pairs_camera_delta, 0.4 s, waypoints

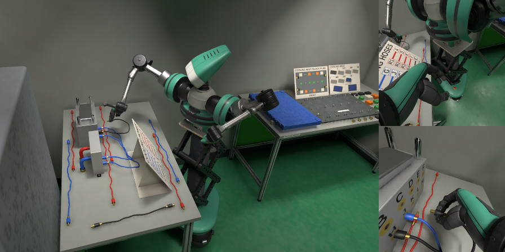R -559 -48 2018, -43 75 50, -18 -61 77, 12, tips 15 32 124, 23 58 126, 6 60 125, -10 43 56, -22 42 51. L 140 119 1540, 31 70 64, 51 44 -74, 29, tips 15 -25 124, 24 -69 125, 7 -68 125, -10 -40 66, -21 -39 60. Base. Camera 2093, 8 -82 -56

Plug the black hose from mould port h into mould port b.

R: position x=+7 y=-12 z=+76 rotation rx=+0.5 ry=+5.3 rz=+1.5 grip=-12 thumb thumb_x=+2 thumb_y=+18 thumb_z=-6 index index_x=-2 index_y=-9 index_z=-3 middle middle_x=+0 middle_y=-9 middle_z=-4 ring ring_x=+0 ring_y=+0 ring_z=+0 little little_x=+0 little_y=+0 little_z=+0 | L: position x=+0 y=+0 z=+0 grip=+1 thumb thumb_x=+0 thumb_y=+0 thumb_z=+0 index index_x=+0 index_y=+0 index_z=+0 middle middle_x=+0 middle_y=-1 middle_z=+0 ring ring_x=+0 ring_y=+0 ring_z=+0 little little_x=+0 little_y=-1 little_z=-1 | base forward=+0 left=+0 turn_left=+0.0
